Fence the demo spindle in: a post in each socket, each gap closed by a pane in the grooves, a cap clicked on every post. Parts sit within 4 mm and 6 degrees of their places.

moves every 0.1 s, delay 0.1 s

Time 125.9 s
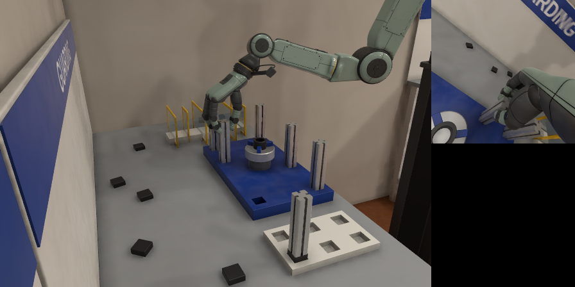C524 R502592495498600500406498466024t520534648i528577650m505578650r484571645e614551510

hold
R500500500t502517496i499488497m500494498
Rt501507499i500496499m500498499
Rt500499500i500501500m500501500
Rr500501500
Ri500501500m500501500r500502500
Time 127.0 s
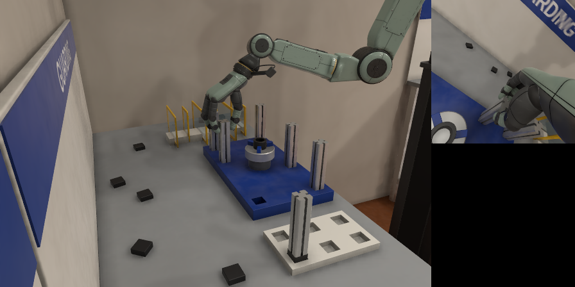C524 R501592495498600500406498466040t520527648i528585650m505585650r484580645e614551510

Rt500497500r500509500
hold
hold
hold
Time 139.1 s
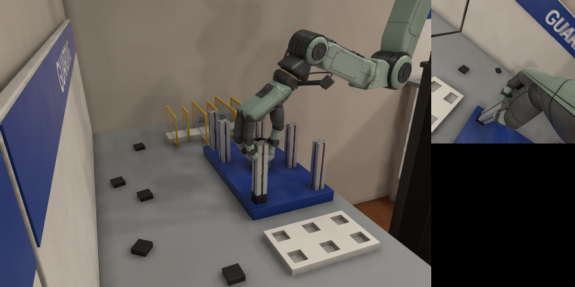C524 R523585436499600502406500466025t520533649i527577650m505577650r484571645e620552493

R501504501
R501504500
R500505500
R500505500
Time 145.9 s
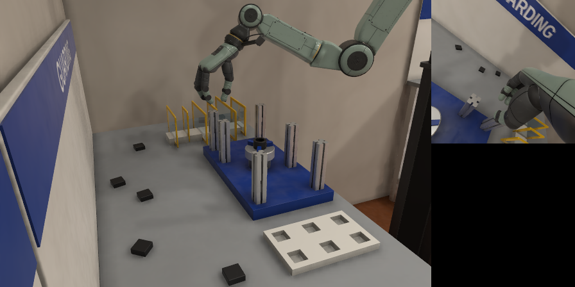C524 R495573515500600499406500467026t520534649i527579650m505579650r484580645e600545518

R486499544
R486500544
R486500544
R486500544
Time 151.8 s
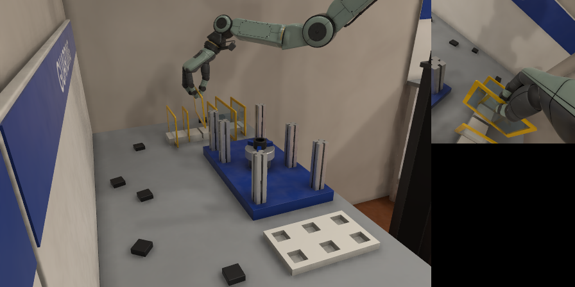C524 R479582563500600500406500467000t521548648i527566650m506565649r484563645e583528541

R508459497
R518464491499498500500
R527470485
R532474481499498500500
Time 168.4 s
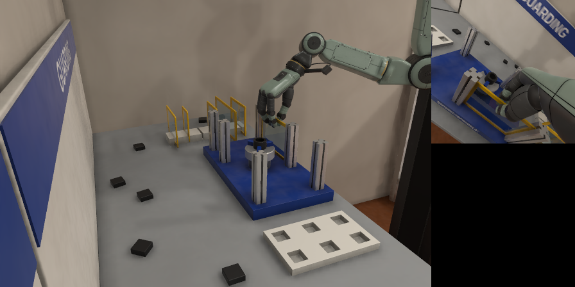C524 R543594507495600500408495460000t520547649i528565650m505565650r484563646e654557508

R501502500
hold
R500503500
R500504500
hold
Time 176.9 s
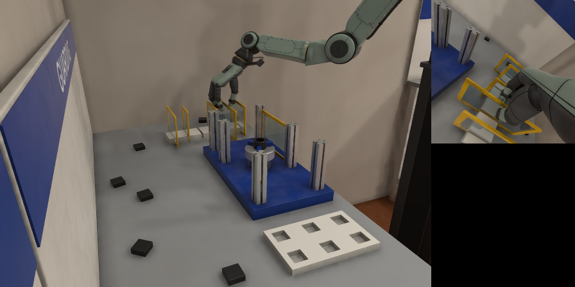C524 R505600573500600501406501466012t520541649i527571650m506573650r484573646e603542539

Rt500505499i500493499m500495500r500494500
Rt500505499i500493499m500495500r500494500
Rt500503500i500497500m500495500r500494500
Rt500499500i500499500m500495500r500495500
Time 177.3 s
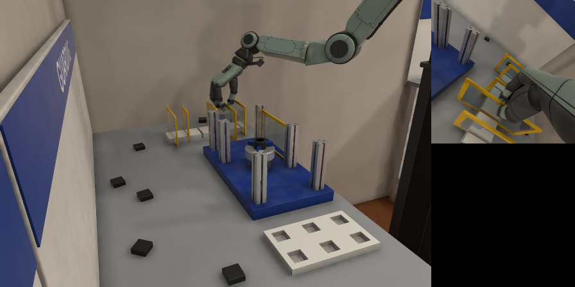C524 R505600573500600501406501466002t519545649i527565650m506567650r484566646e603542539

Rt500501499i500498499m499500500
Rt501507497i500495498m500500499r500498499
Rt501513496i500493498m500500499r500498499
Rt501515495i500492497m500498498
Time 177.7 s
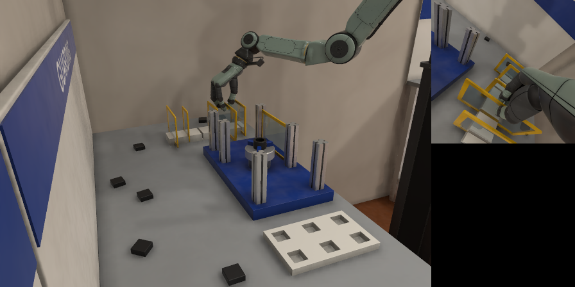C524 R505600573500600501406501466001t520545649i527564650m505565649r484563646e603542539

Rt501514496
R500499500m500498499
R500497499
R500493499i499492497r501497499
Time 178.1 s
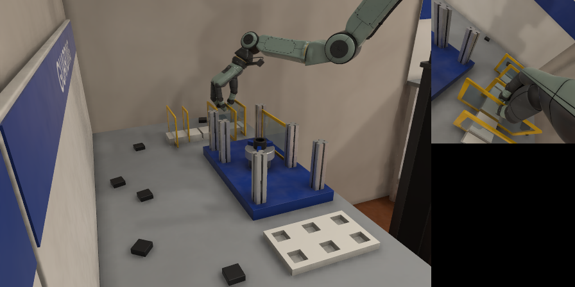C524 R505600573500600501406501466000t520546649i528564650m505565649r483564646e603542539

R500489499
R501486499
R501485500
R501485500
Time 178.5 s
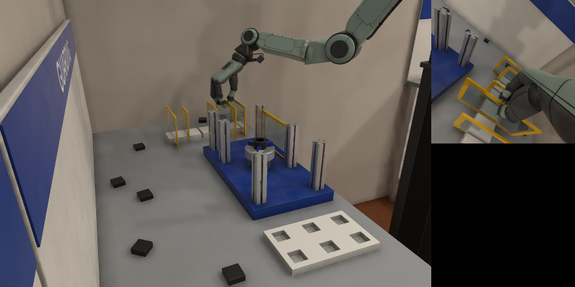C524 R505595572500600501406500466000t520546649i527564650m505565649r484564646e603542539

R500486500
R500487500
R500486500
R500486500
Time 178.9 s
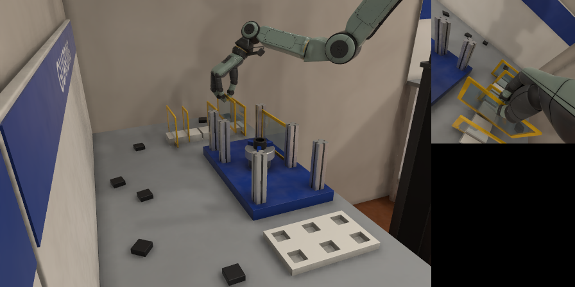C524 R505590572500600501406501466000t520546649i527564650m505565649r484563646e603542539

R500489500
R500493500
hold
hold
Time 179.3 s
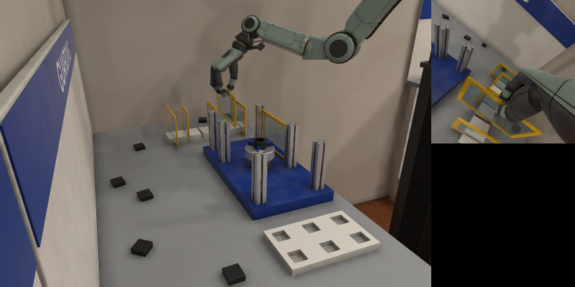C524 R505585572500600501406501466000t520546649i527564650m505565649r484563646e602542540

hold
R500492500
R500483500
R500473500
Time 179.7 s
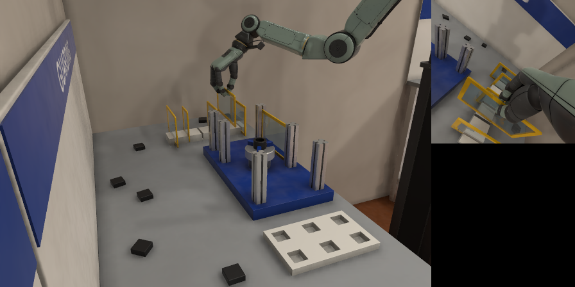C524 R505583572500600501406500466000t520546649i527564650m505565649r484563646e602541540

R500466500
R500459500
R500456499
R500459489
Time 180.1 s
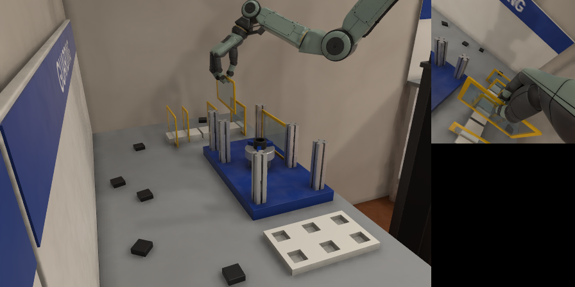C524 R505567572500600501406500467000t520546649i527564650m505565649r484563646e598539542

R501466476
R502474465
R502482459
R504491456
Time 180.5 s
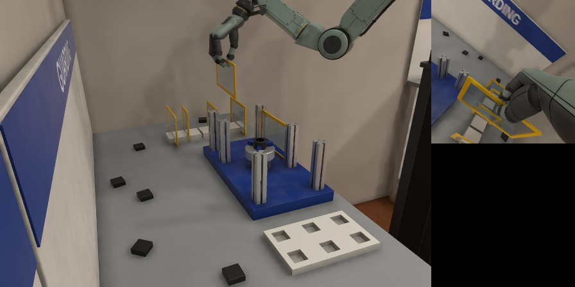C524 R505554561500600501406500466000t520546649i527564650m505565649r484563646e597539537

R505498455499499500500
R504501455
R503500455
R503500455500499500500
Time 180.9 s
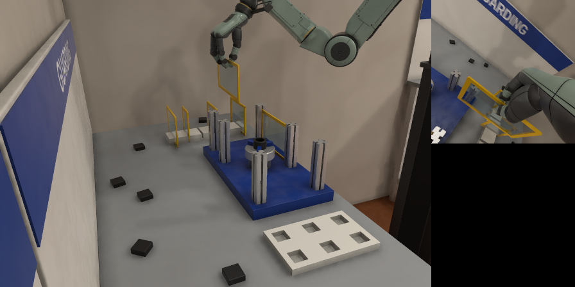C524 R507552541500600501406500466000t520546649i527564650m505565649r484563646e600544528

R503500455
R503500455499499500500
R503499455
R504500454500499500500
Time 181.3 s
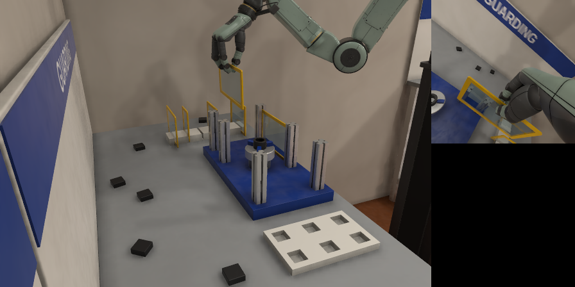C524 R508553521500600500406500465000t520546649i527564650m505565649r484563646e603546519

R504501453
R503502453499499500500
R503502453499498500500
R502500454
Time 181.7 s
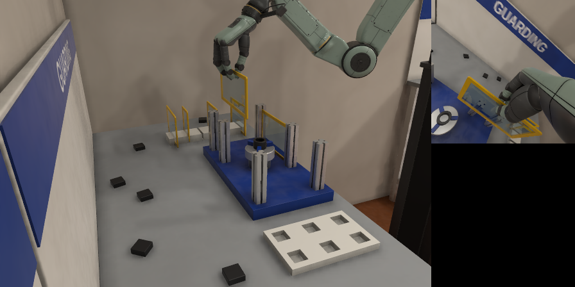C524 R510553500500600501407500464000t520546649i527564650m505565649r484563646e605548511

R503499454
R504498453499499501500
R504499454
R503504458
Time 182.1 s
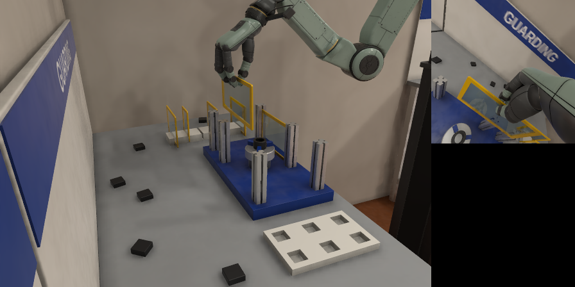C524 R511553479499600500407499462000t520546649i527564650m505565649r484563646e606548503

R502508464
R501510475500499500500
R501509485
R501505493
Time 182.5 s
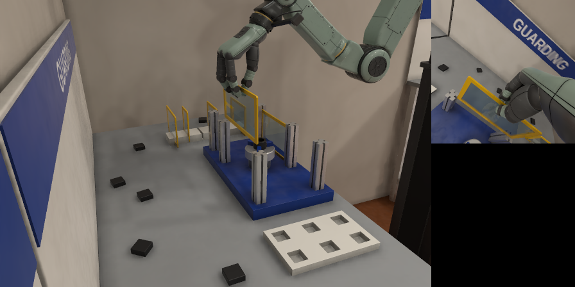C524 R512557465499600501408500461000t520546649i527564650m505565649r484563646e607548499

hold
R501500500
hold
hold
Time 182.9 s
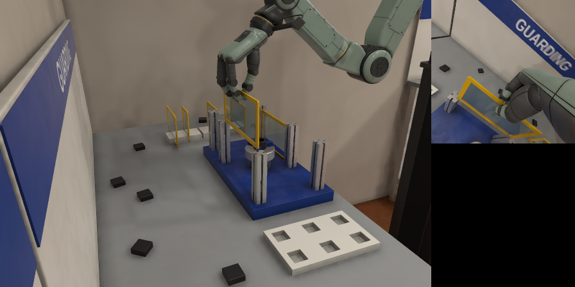C524 R512558464499600500408499461000t520546649i527564650m505565649r484563646e608549499

Rt500512496m500499500r500497498
hold
hold
hold
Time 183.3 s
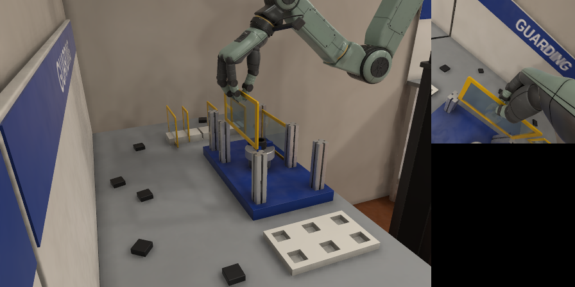C524 R512558464499600500408499461000t520546649i527564650m505565649r484562645e608549499

R500501500
R500502500
R500503500
R500503500
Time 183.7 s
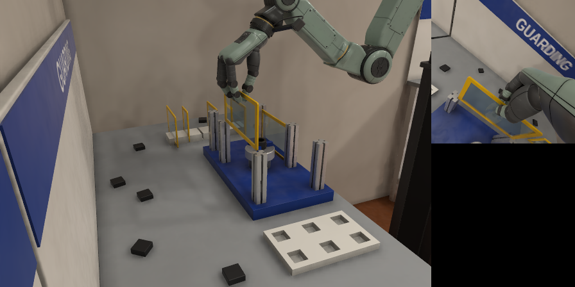C524 R512559464499600500408499461000t520546649i527564650m505565649r484562645e608549499

R500503500
R500502500
R500502500
R501502500i499491497r500499500
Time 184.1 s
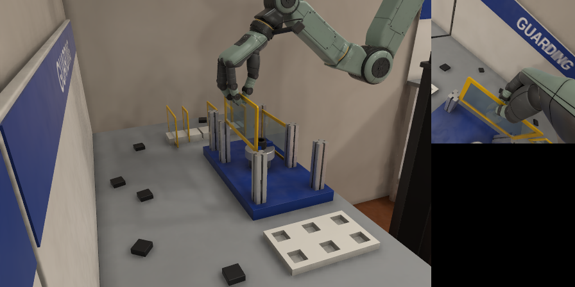C524 R512560464499600500408499461000t520546649i527565650m505564649r484562645e609549499

R501503500
R500503500
R500503500
R500502501
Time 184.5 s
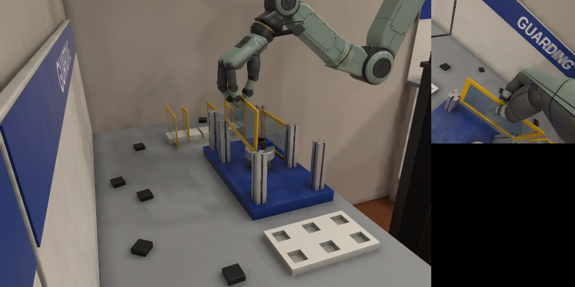C524 R512561464499600500408499461000t519546648i527565651m505565649r484562645e609549499

R500501501
hold
hold
R500498500
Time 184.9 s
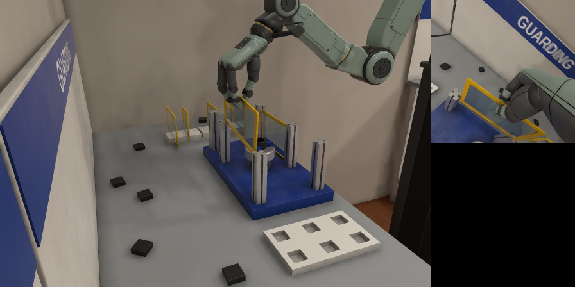C524 R512562464499600500408499461000t519546648i527565651m505565649r484562645e610549499

R500497500
R500497501499500500500
R500496502498500500500
R500496503498500499500
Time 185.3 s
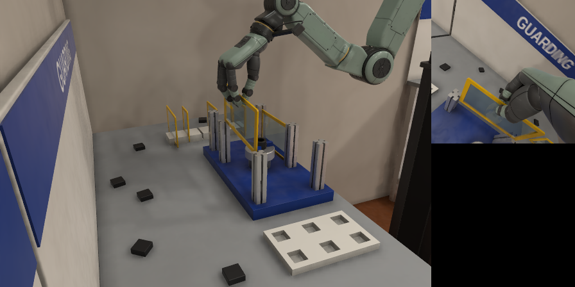C524 R512561465499600499408499461000t519546648i527565651m505565649r484563646e609549500

R499495503497500499500
R499495504496499500500
R499495505496499500500
R499495505497499499500
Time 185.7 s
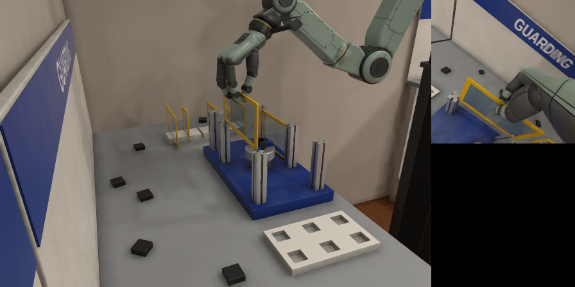C524 R512559466500600495408498461000t519546648i527565651m505565649r484563646e609549501

R499494504497499499500
R499496501497500499500
R500498498
R501500496
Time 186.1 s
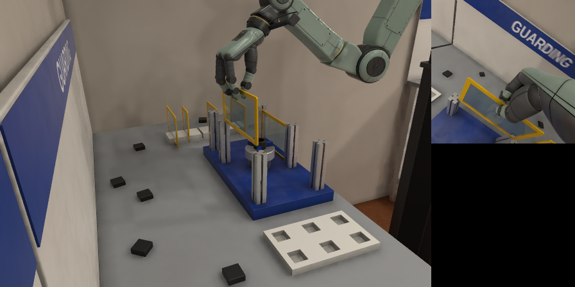C524 R512557466501599490408497460000t519546648i527565651m505565649r484563646e607549502

R502500495
R501501496
R501501498
hold
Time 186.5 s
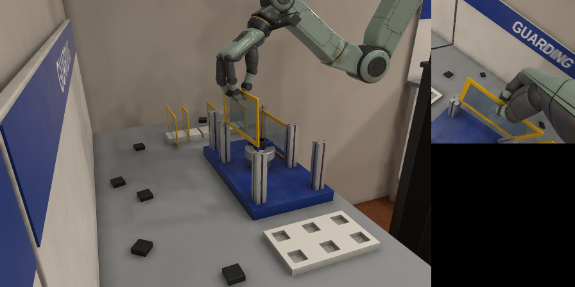C524 R512558465501600490408497460000t519546648i527565651m505565649r484563646e608549502

R500500500t499512496i500490496r501497499
hold
hold
R500500500
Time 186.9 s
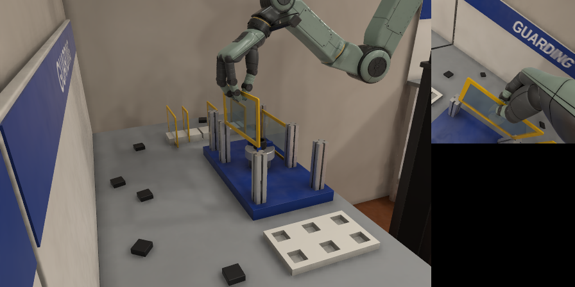C524 R512558465501600490408497460000t519546648i527564650m505565649r484563646e608549501

R500501499501500501500
hold
R500500500501500501500
hold
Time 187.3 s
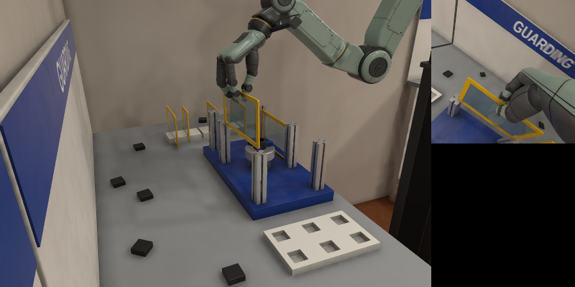C524 R512559465500600491408497460000t519546648i527564650m505565649r484563646e608549501

R500501500501501501500
hold
R500500500500500500500
hold
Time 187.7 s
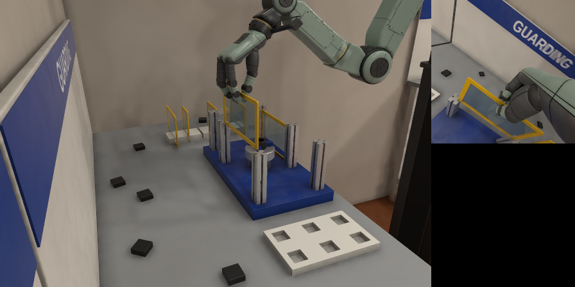C524 R512559465499600492408496461000t519546648i527564650m505565649r484563646e609549501

hold
R500500501
R500500502
R500500501
R500501500
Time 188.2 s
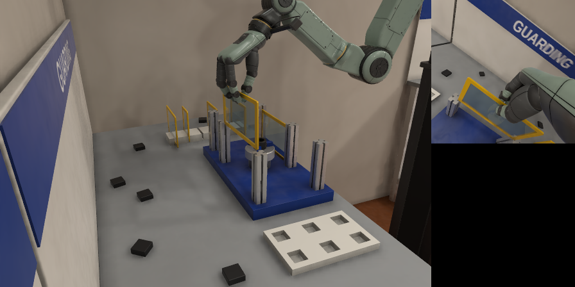C524 R512559465499600492408496461000t519546648i527564650m505565649r484563646e609549501

hold
R500501500501500501500
R501501499
R501502498
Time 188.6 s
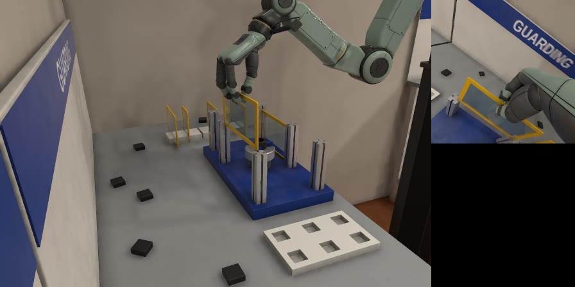C524 R512560465499600493408496461000t519546648i527564650m505565649r484563646e610550501

R501502499
R501502499501500500500
hold
Rt500511496m501498499
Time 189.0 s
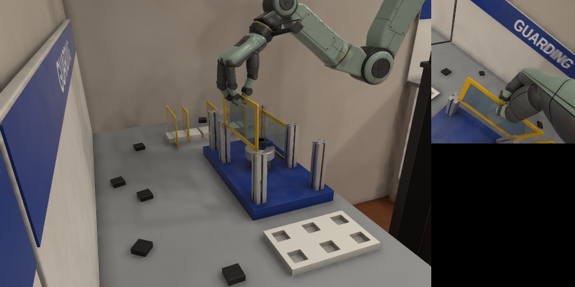C524 R512561464498600494408496461000t519546648i527564650m505565649r484563646e610550501

hold
hold
R500502500
R500505500
R500508500
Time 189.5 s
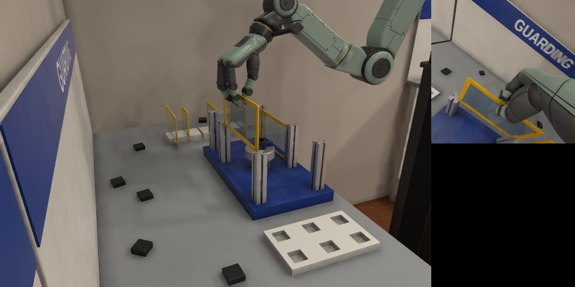C524 R512562464499600494408496461000t519546648i527564650m506564649r484562646e611550501

R500510500501500501500
R501512500
R501512500
R501512500
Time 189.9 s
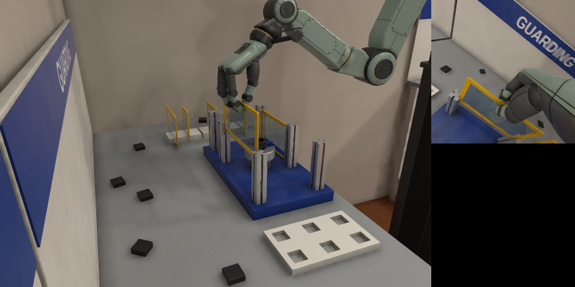C524 R512567464498600495408496461000t519546648i527564650m506564649r484562646e613551502

R501513500
R500514500
R500514500
R500513500
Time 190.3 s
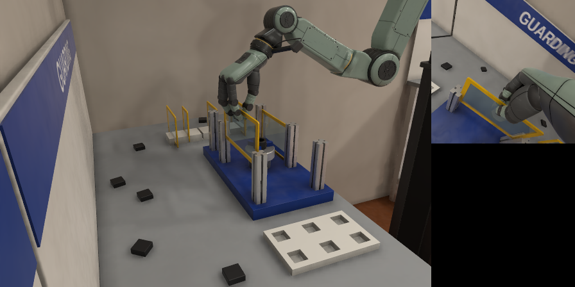C524 R512573464498600495408496461000t519546648i527564650m506564649r484562646e616552502

R501513500
R500513500
R500513500
R500513500
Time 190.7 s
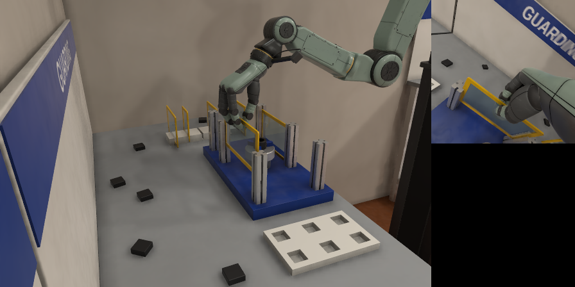C524 R512579464498600495408496461000t519546648i527564650m506564649r484562646e618553503

R500514501
R501514501
R501514500
R501513500
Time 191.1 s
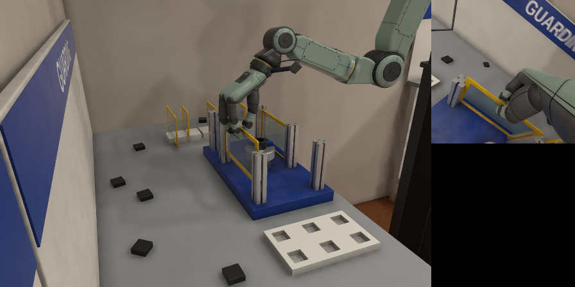C524 R512585464498600495408496461000t519546648i527564650m506564649r484562646e620553503

R500511500
R500507500t501512497
R500504500
R500504500
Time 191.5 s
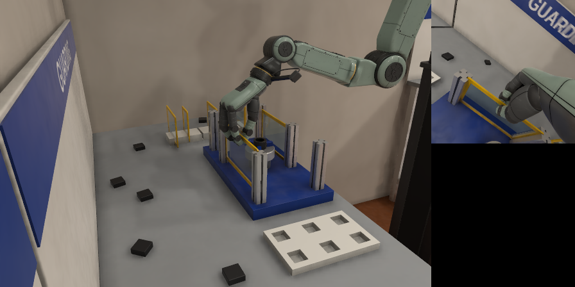C524 R512590464498600495408496461000t519546649i527564650m506564649r484562646e621553503

R500505500
R500505500
R500504500
R500503500
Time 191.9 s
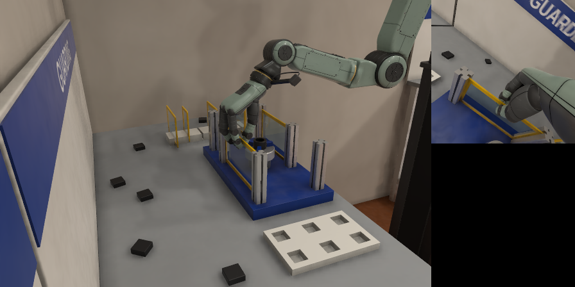C524 R512592464498600495408496461000t520546649i527564650m506564649r484562646e621554503

R501503500
R501503500
R500502500
R500502500
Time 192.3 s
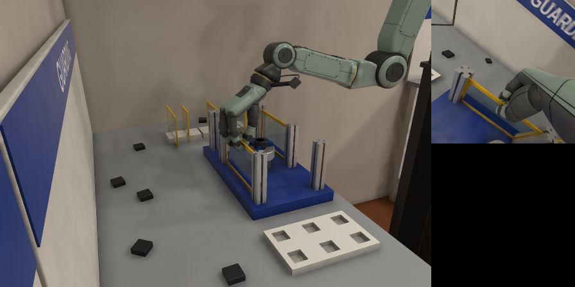C524 R512593464498600495408496461000t520546649i527564650m506564649r484562646e622554503

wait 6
R500500500
hold
hold
hold
hold
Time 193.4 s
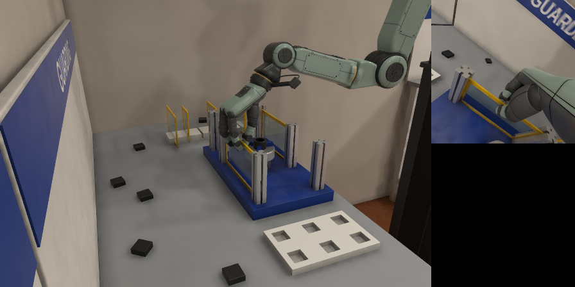C524 R512593464498600495408496461000t520546649i527564650m506564649r484562646e621554503

R500500500
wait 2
Rt501509497i500494498m500499500r500498499
Rt500502499i500498499m500499500r500499500
Rt500499500i500501500m500501500r500501500
hold
Rt500499500i500501500m500502500r500502500
Ri500501500
Rt500497500i500503500m500504500r500504500
Rt500494499i500508499m500507500r500509500
Rt500491500i500510500m500511501r500512500
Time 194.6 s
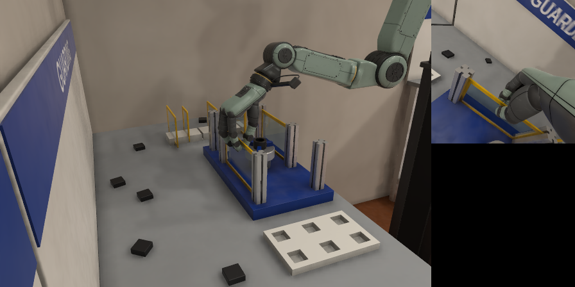C524 R512593464498600495408496461006t519542649i527568650m506568649r484566646e621554503

Rt500492500i500510500m499510501r500512500
hold
hold
hold
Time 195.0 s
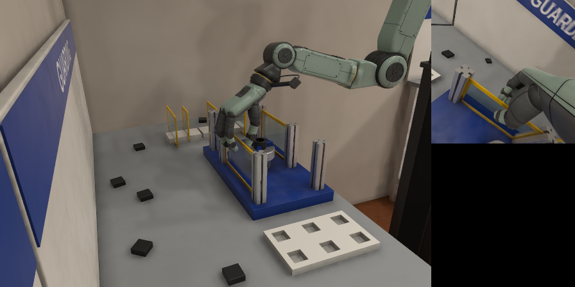C524 R512593464498600495408496461026t519534649i527579650m505579650r484579646e621554503

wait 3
R500497500
R500494500
R500488500
R500483500
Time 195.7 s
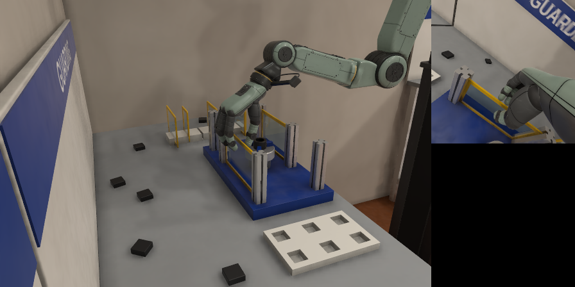C524 R512591464498600495408496461026t519534649i527579650m505579650r484579646e621553503

R500480500
R500481501
R500485501
R500490500
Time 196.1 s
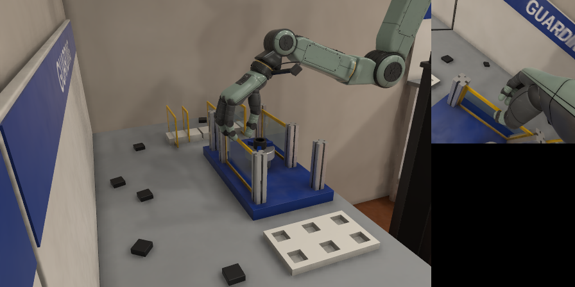C524 R512583465497600495408495461026t519534649i527579650m505579650r484579646e619553503

hold
R500499500
hold
hold
R498494503
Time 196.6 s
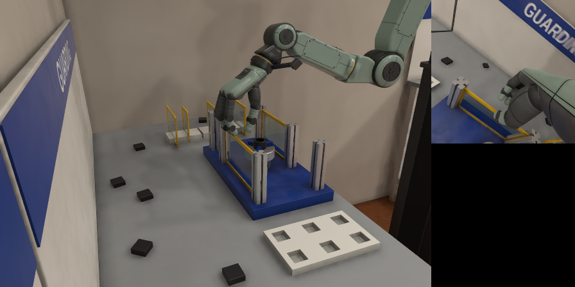C524 R512581465498600495408496461026t519534649i527579650m505579650r484579646e619553503

R496487508
R493482515
R490481522
R485487530501500499500
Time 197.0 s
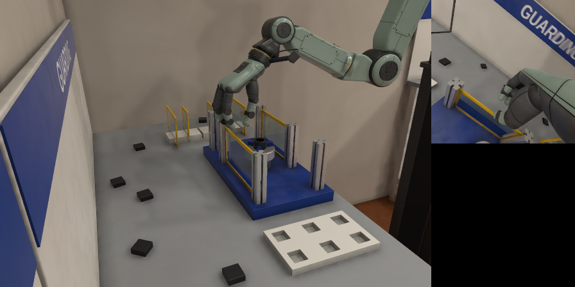C524 R510575469497600495408496461026t519534649i527579650m505579650r484579646e615552504

R480495537501501499500
R478499539501501500500
R480500539501501500500
R482500539501501500500
